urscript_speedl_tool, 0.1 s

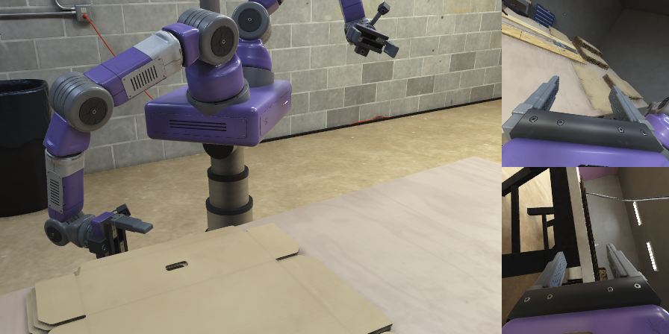R -223 476 815, 90 0 -44, 0 -100 0, 76. L 314 128 1206, -2 7 -100, -93 -37 -1, 94. Camera 1267, -1 35 94, 100 2 0

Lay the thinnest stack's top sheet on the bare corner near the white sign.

speedl(in_tool([-0.056, -0.024, 0.043, 0.28, -0.01, -0.05]), a=5) # right
rq_move(49) # right
speedl(in_tool([0.000, 0.000, 0.000, 0.00, 0.00, 0.00]), a=5) # left
rq_move(0) # left
